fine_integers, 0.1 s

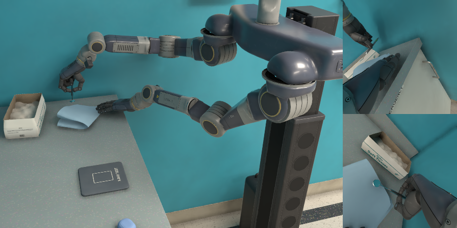R 582 -502 958, -2 -13 -99, 99 -15 0, 0, tips 18 35 106, 19 55 108, 7 44 64, -10 42 57, -22 41 52. L 403 -423 843, 19 -22 -96, -70 66 -29, 30, tips 56 -104 74, 26 -144 97, 4 -153 102, -18 -145 97, -39 -121 88. Camera 604 929 1584, -26 -85 -46, -96 29 1
58168,-50171,95793,23117,19909,-1564,0,1781,3546,10611,1871,5469,10795,679,4448,6419,-1032,4169,5730,-2152,4074,5213,40321,-42320,84321,-11928,27814,-4313,3000,5569,-10371,7418,2641,-14399,9663,427,-15342,10164,-1785,-14473,9741,-3919,-12080,8802

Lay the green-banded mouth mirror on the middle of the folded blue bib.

57677,-48248,95253,23965,20032,-992,45,1832,3906,10462,1983,5154,10643,678,4457,6422,-1051,4192,5703,-2113,4072,5207,40283,-42288,84117,-11973,27889,-4168,2826,5567,-10367,7424,2634,-14396,9667,431,-15038,10465,-1846,-14326,9914,-4036,-12270,8512
